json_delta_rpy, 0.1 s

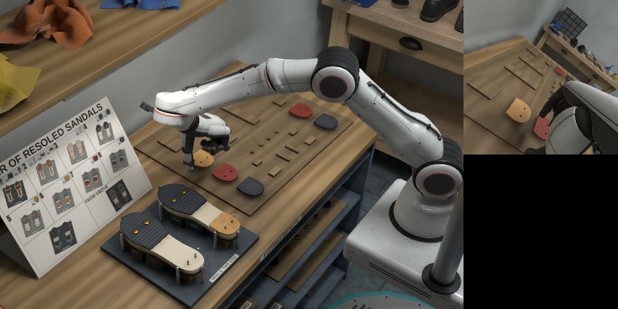R 664 164 914, -1 1 -100, -2 -100 -1, 46, tips 21 20 177, 21 113 178, 9 62 105, -14 57 93, -30 56 84. Base. Camera -233 1222 2130, 45 -60 -66, -79 -61 2

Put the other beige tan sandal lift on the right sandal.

{"arm": {"position": {"x": 15.3, "y": -12.6, "z": -8.3}, "rotation": {"roll": 0.0, "pitch": 0.0, "yaw": -0.3}}}
